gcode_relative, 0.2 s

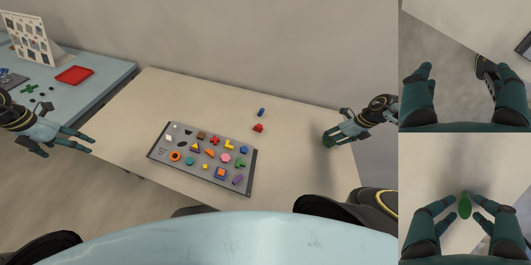R 350 -657 31, 0 0 -100, -6 -100 0, 30, tips 19 -23 130, 19 23 131, -19 23 130, -19 -23 131. L 377 398 165, 0 0 -100, 0 -100 0, 112, tips 19 66 131, 19 -66 131, -19 -66 131, -19 66 131. Base. Camera 122 -10 561, 55 -7 -83, -13 -99 0

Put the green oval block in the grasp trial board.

T1 G91 G1 X0.0 Y0.0 Z0.0 A0.0 B0.0 C0.0 S17.3
T1 M100 (thumb) 0.0 11.0 0.0
T1 M100 (index) 0.0 -12.9 0.0
T1 M100 (middle) 0.0 -11.1 0.0
T1 M100 (ring) 0.0 11.1 0.0
